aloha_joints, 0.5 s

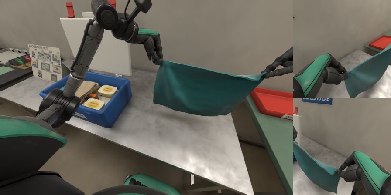R joints 46 63 -12 113 89 -72 27, 494 -225 1166, 7 50 -86, 95 24 21, 0, tips 15 39 125, 17 52 126, 7 45 63, -10 43 56, -22 42 51. L joints 56 40 -21 121 61 -88 43, 494 118 1165, 11 -41 -91, -96 20 -21, 0, tips 18 -36 126, 22 -49 125, 4 -49 125, -12 -47 122, -28 -49 109. Torso joints 276. Base. Head 20 40. Camera 119 29 1333, 66 26 -70, 34 -94 -3
[0.980, 0.707, -0.359, 2.104, 1.072, -1.529, 0.744, 0.00, 0.018, -0.036, 0.126, 0.022, -0.049, 0.125, 0.004, -0.049, 0.125, -0.012, -0.047, 0.122, -0.028, -0.049, 0.109, 0.810, 1.100, -0.202, 1.972, 1.551, -1.252, 0.471, 0.00, 0.015, 0.039, 0.125, 0.017, 0.052, 0.126, 0.007, 0.045, 0.063, -0.010, 0.043, 0.056, -0.022, 0.042, 0.051, 0.276, 0.000, 0.000, 0.000, 0.351, 0.697]

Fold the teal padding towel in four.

[1.014, 0.713, -0.417, 2.136, 1.015, -1.578, 0.761, 0.00, 0.017, -0.064, 0.115, 0.020, -0.037, 0.120, 0.005, -0.043, 0.122, -0.012, -0.047, 0.122, -0.028, -0.050, 0.109, 0.734, 1.107, -0.154, 1.969, 1.607, -1.222, 0.438, 0.00, 0.018, 0.066, 0.114, 0.022, 0.028, 0.115, 0.007, 0.045, 0.063, -0.010, 0.043, 0.056, -0.022, 0.042, 0.051, 0.276, 0.000, 0.000, 0.000, 0.351, 0.697]
